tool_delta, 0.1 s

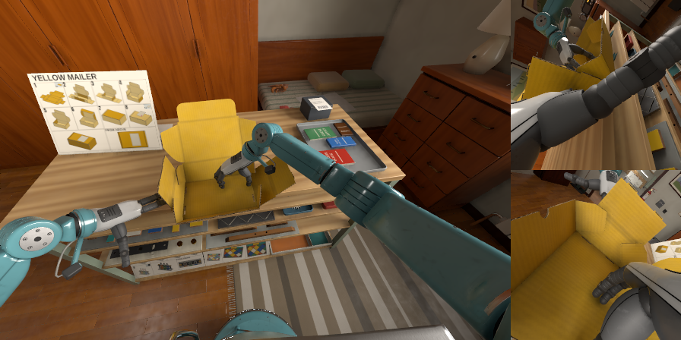R -72 497 381, -1 100 0, -100 -1 -6, 74, tips 16 0 124, 21 90 125, 4 89 125. L -334 493 253, -5 92 38, -79 19 -58, 96, tips 122 0 32, 26 -143 97, 5 -148 107. Base. Head -4 48. Camera 1333, 0 74 67, 100 0 0

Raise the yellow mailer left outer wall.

R501498512499501500497t500503501i500500500m500500501 L494543505499504499500t500500500i501500500m498498499 B500500500
